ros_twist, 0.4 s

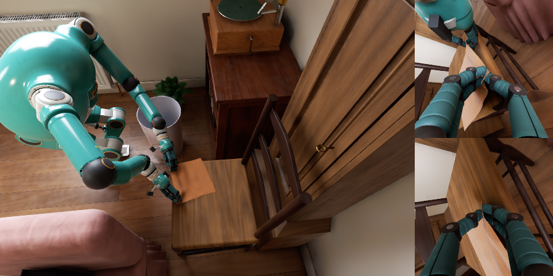R 505 -460 478, 57 -51 -64, -56 33 -76, 0, tips 0 -8 147, 12 4 147, -12 7 148. L 481 -305 475, 22 -86 -45, -50 29 -81, 0, tips 0 7 146, 12 -3 146, -12 -4 148. Camera 601 -812 1502, 6 55 -84, 100 -10 0

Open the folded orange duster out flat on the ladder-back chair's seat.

right_twist: {linear: {x: 0.008, y: -0.007, z: 0.013}, angular: {x: 0.00, y: 0.00, z: 0.00}}
right_gripper: {position: 0.000}
right_thumb: {thumb_x: 0.000, thumb_y: -0.076, thumb_z: 0.033}
right_index: {index_x: 0.000, index_y: 0.067, index_z: 0.023}
right_middle: {middle_x: 0.000, middle_y: 0.068, middle_z: 0.025}
left_twist: {linear: {x: 0.007, y: -0.005, z: 0.011}, angular: {x: 0.00, y: 0.00, z: 0.00}}
left_gripper: {position: 0.000}
left_thumb: {thumb_x: 0.000, thumb_y: 0.073, thumb_z: 0.031}
left_index: {index_x: 0.000, index_y: -0.065, index_z: 0.022}
left_middle: {middle_x: 0.000, middle_y: -0.073, middle_z: 0.025}
